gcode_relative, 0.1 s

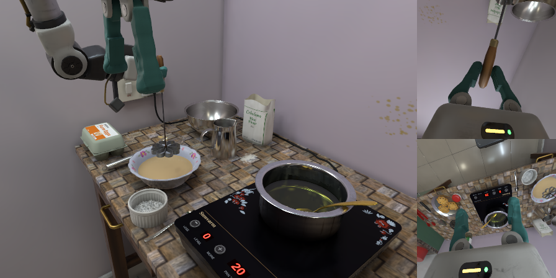R 377 -141 1167, 0 0 -100, 0 100 0, 72. L 571 198 1072, 97 2 -26, -2 100 0, 16. Camera 269 -420 1236, 52 72 -45, 81 -59 0

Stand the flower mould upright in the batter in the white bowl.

T2 G91 G1 X0.2 Y2.1 Z-8.3 A0.0 B0.0 C0.0 S6.4
